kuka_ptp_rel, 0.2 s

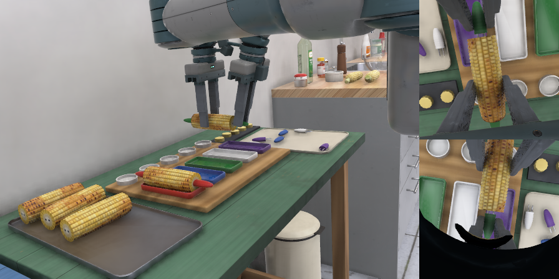R joints 94 47 -98 128 -107 82 -97, 546 -206 106, 27 0 -96, 0 -100 0, 18. L joints 89 -16 -90 50 -91 89 -114, 649 -206 101, 1 0 -100, -1 100 0, 44. Torso joints 706. Base. Camera 23 654 321, 57 -78 -25, -82 -57 -10

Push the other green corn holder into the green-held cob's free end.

R: PTP_REL {A1 -0.18, A2 -0.19, A3 0.07, A4 -0.72, A5 -0.70, A6 -0.33, A7 -0.37}
R: GRIP(0.0)
L: GRIP(34.4)
